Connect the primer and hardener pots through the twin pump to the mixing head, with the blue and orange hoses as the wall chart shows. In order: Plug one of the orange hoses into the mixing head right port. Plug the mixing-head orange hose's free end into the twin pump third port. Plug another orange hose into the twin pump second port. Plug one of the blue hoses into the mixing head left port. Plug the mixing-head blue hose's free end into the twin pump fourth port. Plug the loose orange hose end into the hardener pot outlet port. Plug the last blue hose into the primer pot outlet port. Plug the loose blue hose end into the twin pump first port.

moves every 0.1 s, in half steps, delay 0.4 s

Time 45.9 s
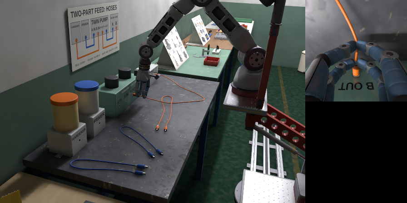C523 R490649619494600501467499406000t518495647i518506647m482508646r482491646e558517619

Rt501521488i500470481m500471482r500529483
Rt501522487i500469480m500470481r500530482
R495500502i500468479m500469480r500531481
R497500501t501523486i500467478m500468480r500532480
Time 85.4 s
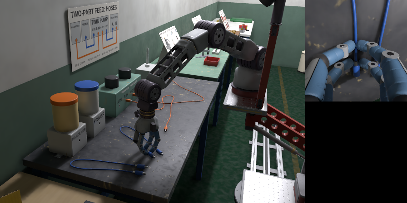C523 R499660499500600501585499553000t518492648i518508648m482513647r482487647e561552554

hold
hold
R500502500i500482492
R500500500
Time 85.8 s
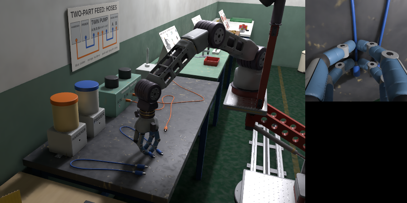C523 R499660499501600501585499553000t518492648i518508648m482509646r482490646e561553554

R498496499
R497488501t500511495i500484493m500489496r500511496
R494478504500502500500t500509497i500488495m500493498r500507498
R490468507500508500500t500508497i500490496m500495498r500505498
R484460511500514500500r500506498
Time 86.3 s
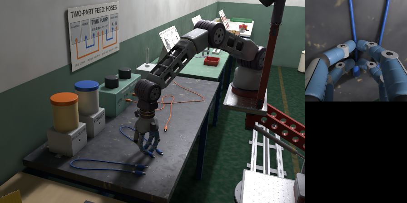C523 R499660499501600501585499553000t518492648i518507648m482509646r482490646e561552554

R477452516500518500500
R470454524500524500500
R463460529500530500500
R454472534500534500500
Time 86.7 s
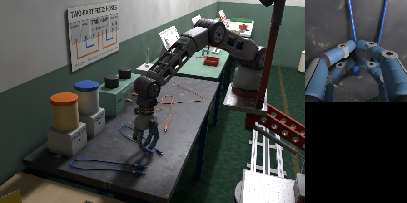C523 R498655500501600501587499550000t518492648i518508648m482509647r482489646e561550556

R449480536500536500500
R447486540500538500500
R451488542500540500500
R458490545500540500500
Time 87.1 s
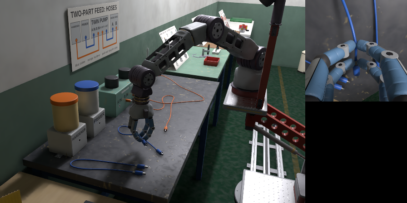C523 R490645506500600500595499531000t518492648i518508648m482509646r482489646e558548560

R467494544500540500500
R477496547500540500500
R483498547500538500500
R485498548500538500500
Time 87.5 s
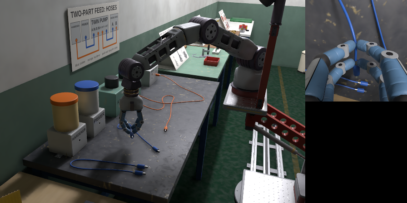C523 R480643513501600500600499507000t518492648i518508648m482509646r482489646e554551565

R486498546500540500500
R487498549502540501500
R487498549502538501500
R488498547500538500500
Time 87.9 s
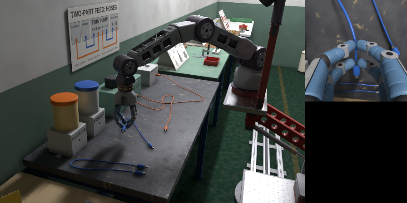C523 R475642524501600500597499476000t518492648i518508648m482509646r482489646e551548570

R488498547500540500500
R492498547500540500500
R497498547500540500500
R504498545500538500500
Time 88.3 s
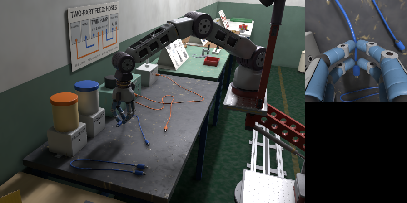C523 R473642534500600500586499450000t518492648i518508648m482509646r482490646e550545575

R508498545500538500500
R513500545500540500500
R513498545500540500500
R513500545501540498500
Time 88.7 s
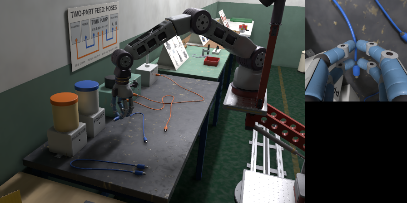C523 R472641543500600499569499427000t518492648i518508648m482509646r482490646e550541580

R513498545501538498500
R515500544500538500500
R515498546500540500500
R515500546500540500500
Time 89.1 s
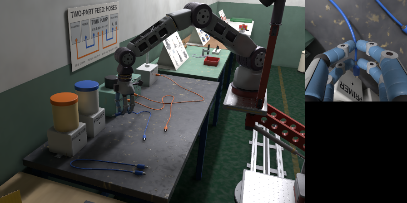C523 R474641553500600499546499411000t518492648i518508648m482509646r482490646e551535585

R514498548502538501500
R515498550502538501500
R518498554501540498500
R520500557500540500500
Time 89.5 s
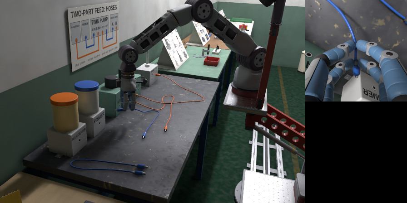C523 R477641562500600499519499402000t518492648i518508648m482509646r482490646e553530590

R524500563500540500500
R525500566500538500500
R526500570500538500500
R526502570500540500500
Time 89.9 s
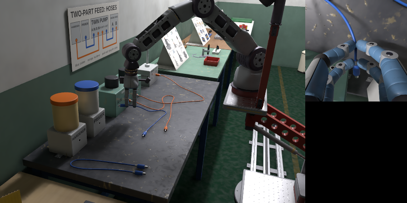C523 R480641571500600499495499400000t518492648i518508648m482509646r482490646e555525596

R524500568501540498500
R521500560501534498500
R519500550500530500500
R514500537500522500500
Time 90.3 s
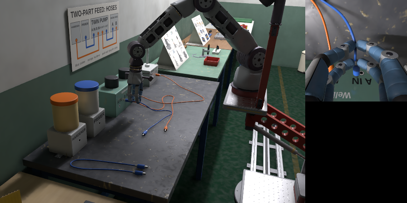C523 R485641585499600499468499405000t518492648i518508648m482509646r482490646e558519603

R509500524501514498500
R504500511
hold
hold
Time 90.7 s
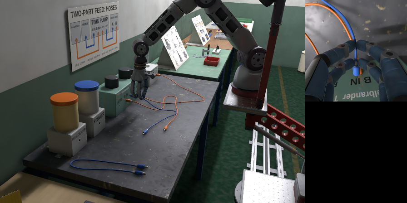C523 R490641598500600499445499417000t518492648i518508648m482509646r482490646e560516609

hold
R505500509
R509500519499502502500
R516500538501504503500
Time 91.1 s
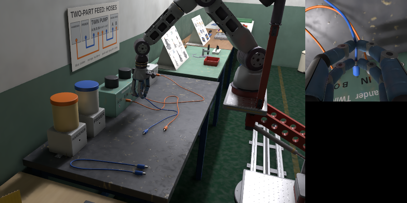C523 R490641599500600499443500418000t518492648i518508648m482509646r482490646e560516609

R520500553502504501500
R529502572500506500500
R533502583500508500500
R535500588502508501500
R535500588502506501500
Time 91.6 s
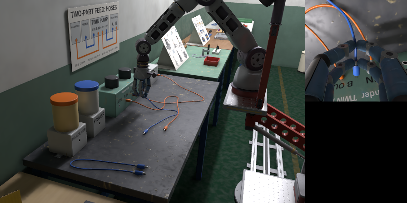C523 R492641604499600500441499419000t518492648i518508648m482509646r482490646e562514613

R536500591502506501500
R537500589500506500500
R537502589500504500500
R538502587502502501500
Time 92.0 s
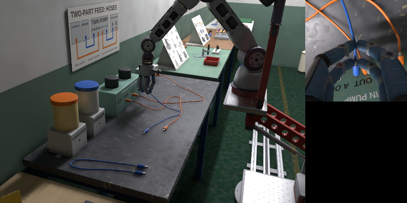C523 R500642623499600500437499422000t518492648i518508648m482509646r482490646e566510622

R539506585502498501500
R541508584502492501500
R541510586502490501500
R541510584504488502500
